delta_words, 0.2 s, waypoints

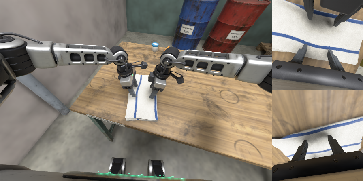R 84 423 333, -19 98 2, -13 0 -99, 60. L -7 424 341, 29 96 -4, -12 0 -99, 60. Base. Head 3 52. Camera 463, 0 78 62, 100 0 0

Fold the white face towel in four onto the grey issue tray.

R right 1 down 8 away 1 tipaway 0 L right 2 down 9 away 1 B500500500 E499500
